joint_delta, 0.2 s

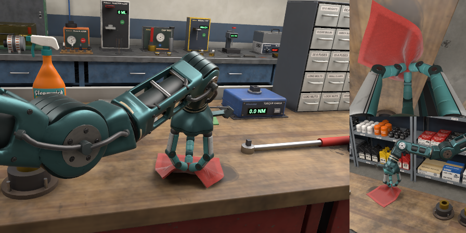R joints -32 58 50 26 -74 142, 592 376 948, 2 5 -100, -34 -94 -5, 5, tips 0 -11 148, 9 5 148, -9 5 148. Torso joints 644. Camera 370 -221 1288, 27 90 -33, 96 -27 6

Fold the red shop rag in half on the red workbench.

R501508495538541489519t500525483i470483473m530482473
